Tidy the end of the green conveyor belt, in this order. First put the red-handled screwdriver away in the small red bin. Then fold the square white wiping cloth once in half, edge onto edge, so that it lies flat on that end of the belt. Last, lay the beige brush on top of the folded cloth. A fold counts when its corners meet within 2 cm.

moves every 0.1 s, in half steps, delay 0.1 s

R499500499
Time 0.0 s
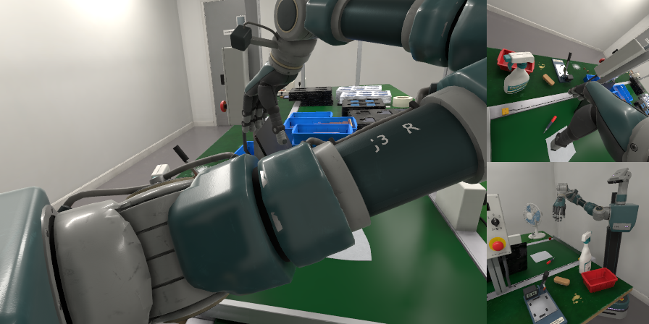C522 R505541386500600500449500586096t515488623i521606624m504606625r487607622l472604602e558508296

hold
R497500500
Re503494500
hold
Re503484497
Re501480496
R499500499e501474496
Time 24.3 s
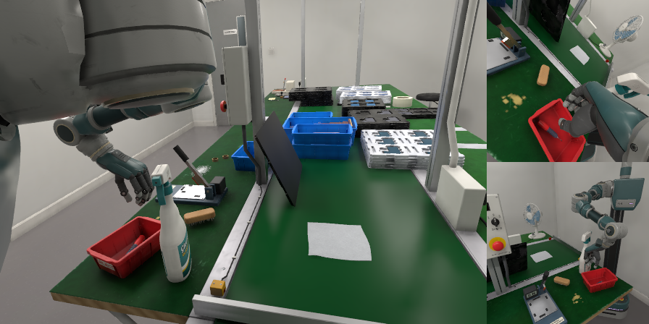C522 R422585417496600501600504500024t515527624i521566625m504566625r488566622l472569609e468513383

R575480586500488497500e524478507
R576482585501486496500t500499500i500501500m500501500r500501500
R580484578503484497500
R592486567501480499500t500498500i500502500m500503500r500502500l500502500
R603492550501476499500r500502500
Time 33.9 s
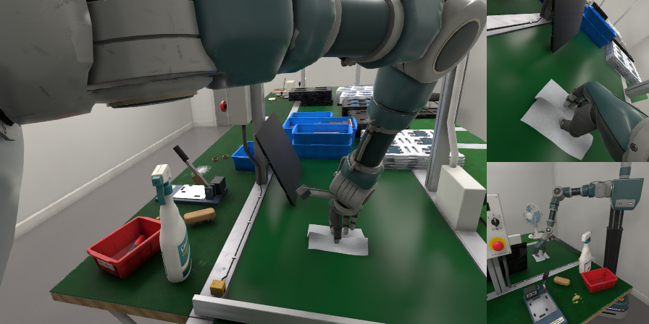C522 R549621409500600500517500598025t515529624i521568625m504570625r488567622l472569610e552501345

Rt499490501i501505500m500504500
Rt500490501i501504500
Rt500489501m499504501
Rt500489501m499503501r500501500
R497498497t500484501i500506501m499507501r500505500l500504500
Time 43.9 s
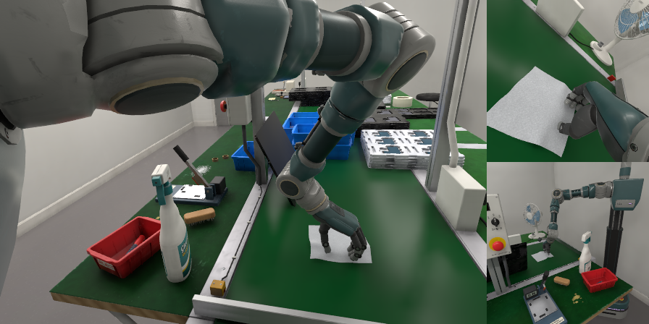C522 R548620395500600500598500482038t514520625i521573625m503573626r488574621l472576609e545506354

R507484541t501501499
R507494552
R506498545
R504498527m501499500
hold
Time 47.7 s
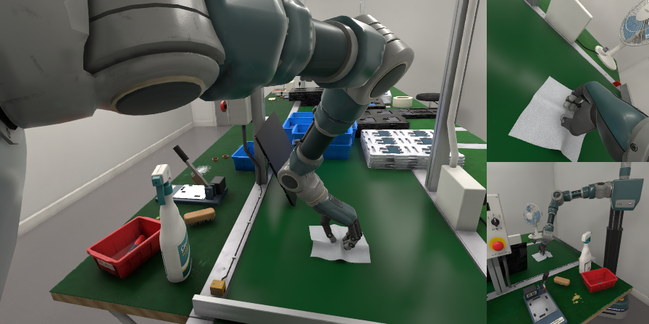C522 R550621404501600500598499482014t516536622i521564624m505565624r488563621l472565609e541508358

Rt500499500
Rt499498501i500500501r500498500l500498500
R500496497t499497501m499499501
R500484500t499496501i500502501m499501501r500501500l500501500
R500472506500500497500t500495501i500503500m500502501r500504500l500504500
R500476520t500488501i500509500m500509500r500510500l500512500
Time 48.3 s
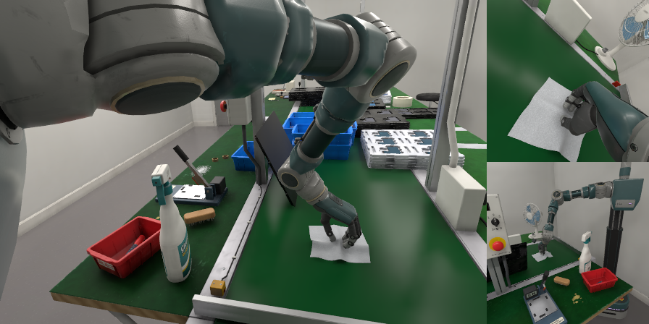C522 R550619405501600500598499482016t515533623i521564625m504564625r488561621l472563609e541508358

R500488534t500495501i500502500m500503500r500505500l500505500
R503500542t500492500i500506500m500506500r500508500l500508500
R503504540t500498500i500501500m500501500r500503500l500502500
R501510524t500492500i500507500m500507500r500508500l500508500
R501516510t500493500i500507500m500507500r500507500l500507500
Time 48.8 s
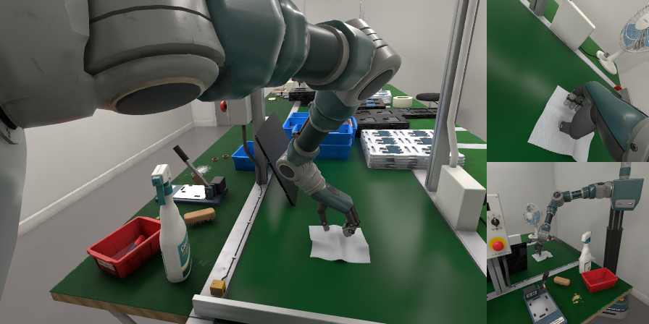C522 R551618414502600499598498482033t515523624i521571625m504571625r488571621l472573610e538509361

R500512500
R499504499
hold
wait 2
R500500497
R500504497
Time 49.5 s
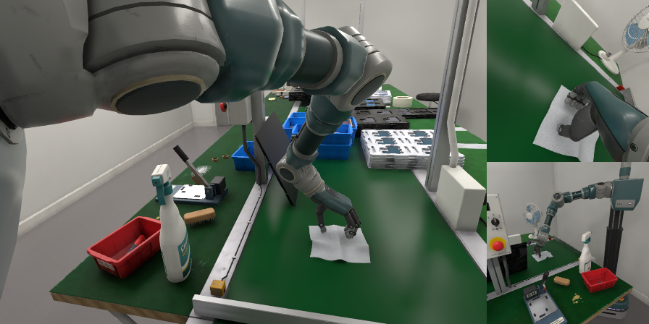C522 R551620415502600500598498482046t515517624i521577625m504577625r488578621l472580610e536511362

R499506496
R499506496
R500506497
R500506497t500499501
hold
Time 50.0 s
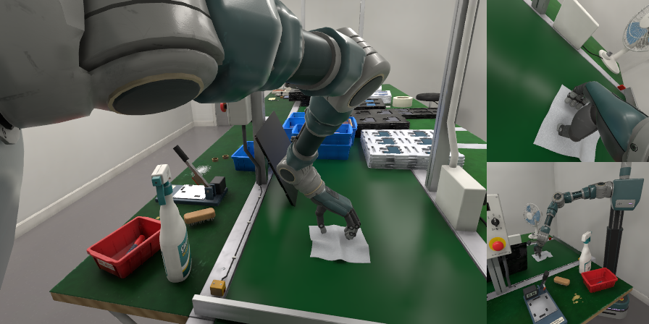C522 R551621415501600500598499482046t515517624i521577625m504577625r488578621l472580610e535512363

hold
hold
R499506496500498500500t501501500i500498500m500498500r500498500
Rt501503500i500499500m500499500r500495500l500494500
R499504496500500500500t501508499i500497500m500498500r500495500
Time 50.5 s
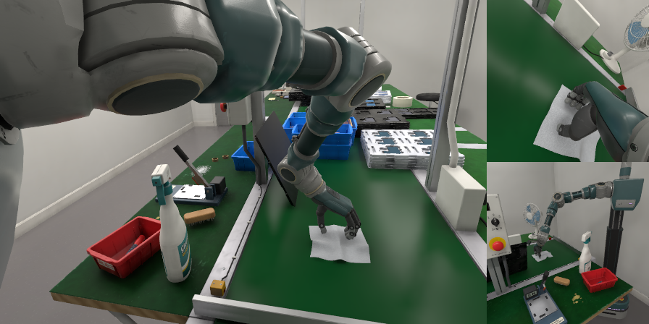C522 R551621415500600500599500483046t515516624i521577625m504577625r488577622l472580610e536512362

Rt501511499i500496500m500497500r500496500
Rt501511499i500495500
Rt500508499i500495500m500496500r500497500l501498500
Rt500507499i500494500m500496500r500496500l501496500
R494506497t500505499i500494499m500496499r500496500
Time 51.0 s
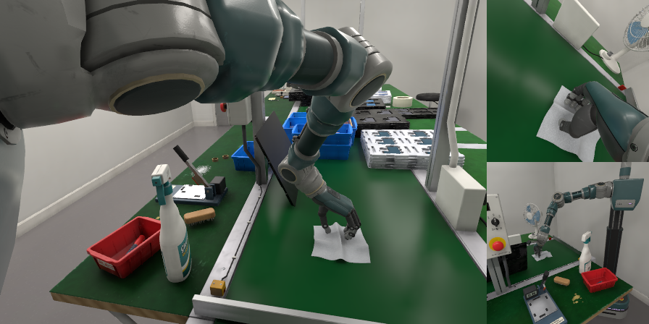C522 R552621415501600500598499482031t516527623i521574625m504573625r488571622l472573610e536512362

Rt500504499i500494499m500496499r500496500l500496500
R494504497t500503500i500493499m500497500l500497500
R496504499499500501500m500498500
Rt500502499m500498500r500498500l500498499
Rt500501500m500498500r500498500l500497499
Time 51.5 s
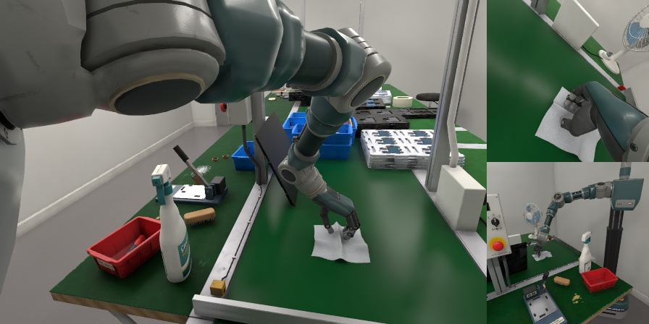C522 R552621415502600500598498482021t515533623i521569625m504569624r488566621l473568610e536512363

R494504497t500498500r500498500
Rt499491502i500501501m500502501r500505500l500505500
R499498496500500500500
R496488490t500491502i500502501m500503501
R493480482t500492501i500502500r500503500l500503500
R490480467t500496501i500501500m500501500r500501500
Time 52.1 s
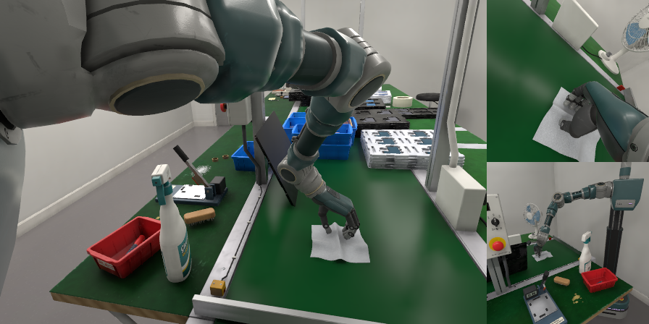C522 R552620414502600499598498482029t515526624i521569626m504569625r488570622l473571609e536512362

R489490455t500499500i500501500m500501500r500501500l500502500
R487496448
R489500446i500501500m500501500r500501500
R490500448r500501500
R490500450
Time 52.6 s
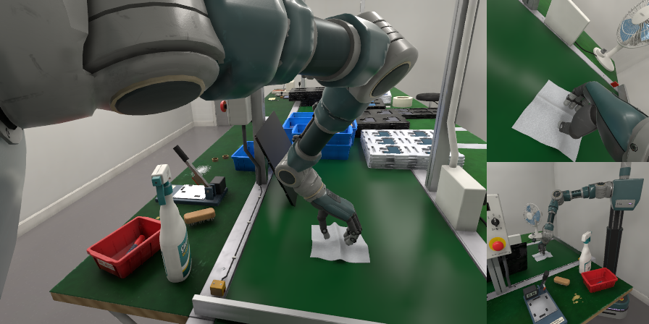C522 R549618404502600500598498482034t515522624i521571626m504571625r488571622l473574609e542507357

R493508462
R494516475
R497514489
hold
R500500497t500499500
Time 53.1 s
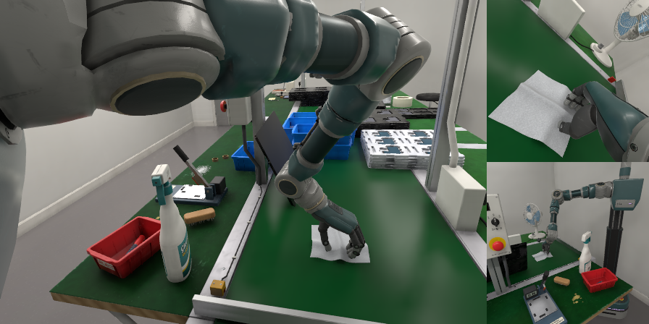C522 R548621396502600500598498482034t515523624i521572626m504571625r488572622l473574609e544507355

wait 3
R499502496
R499504496
hold
R499504499
hold
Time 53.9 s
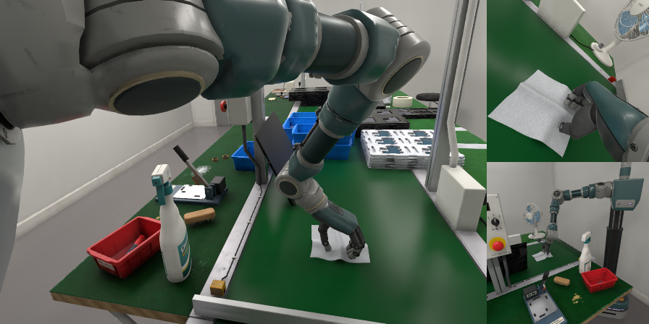C522 R548621396501600500598499482034t515522624i521572626m504571625r488572622l473574609e544507355

hold
R500504497t500501501i500498500m500499500r500498500l500499500
Rt500503500i500497500r500494500l500494500
Rt501508499i500495499m500497499r500494500
Rt500501500i500499500m500499500r500501500l500501500
Rt500502500i500499500m500498500r500501500l500501500
Rt501503500i500499500m500499500r500497500l500497500
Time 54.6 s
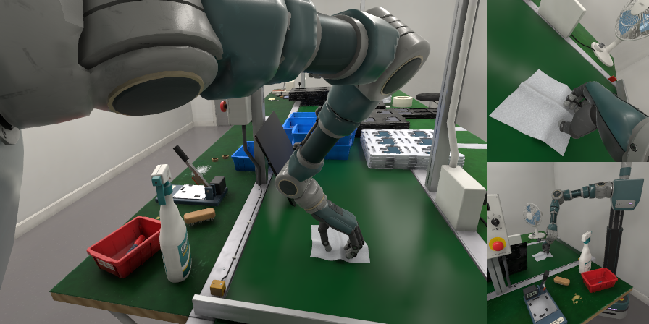C522 R547621396501600500598499482029t515524624i521568625m504569625r488567622l473569609e544507355

R500504497t500501500i500499500r500499500l500499500
Rt501504500i500498500r500496500l500496500
Rt500502500i500501500r500502500l500502500
Ri500501500r500502500l500502500
hold
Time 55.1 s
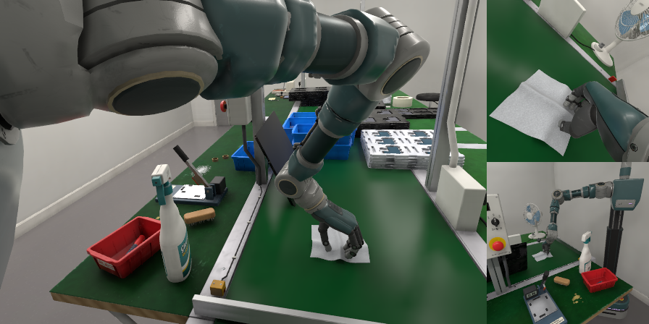C522 R547621396501600500598499482028t515525624i521567625m504568625r488566622l473568609e544507355

Rt501504500i500498500m500498500r500499500l500499500
R501504496500500500500t501504499i500499500m500499500r500495500l500495500
Rt501509498i500496499m500499500
R500504497t500502500i500499500r500499500l500499500
Rt500504500i500498500r500498500l500498500
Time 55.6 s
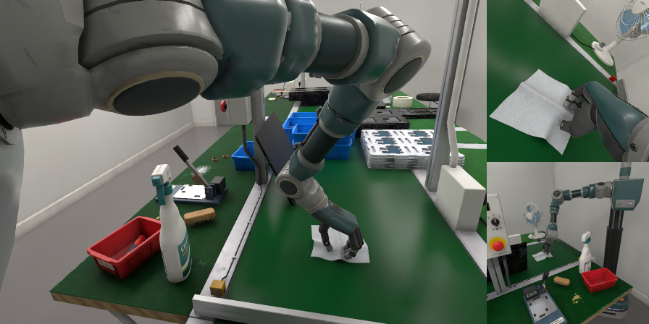C522 R548621396500600500598500482023t515529624i521566625m504567625r488564622l473566609e544507355

Rt501507499i500497500m500499500
R499504496t501508498i500495499m500498500r500497500l500497500
Rt501508498m500497500l500498500
R497504497t500505499i500496499r500498500l500498500
Rm500498500r500498500
